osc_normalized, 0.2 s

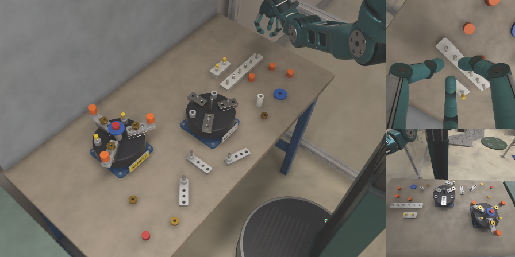R 459 -465 172, 0 0 -100, -9 100 0, 25, tips 0 -20 152, 18 11 152, -18 11 152. Camera 120 824 1221, 28 -53 -80, -88 -48 1

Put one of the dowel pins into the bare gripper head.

[0.083, 0.005, 0.004, -0.006, -0.007, 0.140, 0.77, 0.000, 0.000, 0.000, 0.007, 0.002, 0.004, -0.007, 0.002, 0.004]
